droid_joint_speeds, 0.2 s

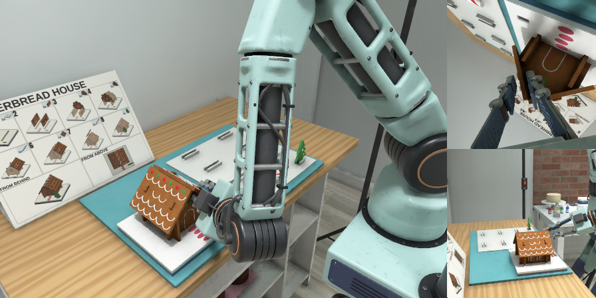R joints -39 36 32 137 -87 85 -62, 378 184 127, 82 -41 -41, 0 71 -71, 22. Torso joints 374. Base. Camera -48 572 579, 59 -63 -51, -74 -68 -2

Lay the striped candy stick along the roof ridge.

[-0.02, 0.00, 0.02, 0.00, 0.03, 0.01, 0.01, 0.84, 0.000, 0.000, 0.000, 0.00]
